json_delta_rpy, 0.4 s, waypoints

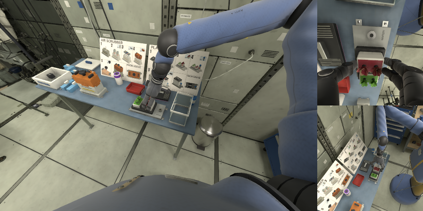R 572 41 83, 8 26 -96, -94 35 2, 66, tips 0 -45 177, 15 44 178, -15 44 178. Camera 133 -6 576, 64 -1 -77, -2 -100 0

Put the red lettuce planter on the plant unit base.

{"arm": {"position": {"x": 0.1, "y": 0.2, "z": -8.7}, "grip": 0.34, "thumb": {"thumb_x": 0.0, "thumb_y": 19.2, "thumb_z": -3.3}, "index": {"index_x": 0.0, "index_y": -15.2, "index_z": -2.1}, "middle": {"middle_x": 0.0, "middle_y": -15.2, "middle_z": -2.1}}}
